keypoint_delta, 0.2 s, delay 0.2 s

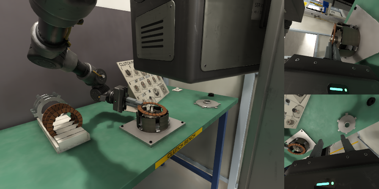R 257 86 811, 0 100 0, 90 0 43, 58. L -21 232 613, 89 18 -41, -16 98 7, 3. Base. Camera 328, -1 29 96, 100 4 0

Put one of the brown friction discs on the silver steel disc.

R500500500 L500512499499515502503486500 B500500500
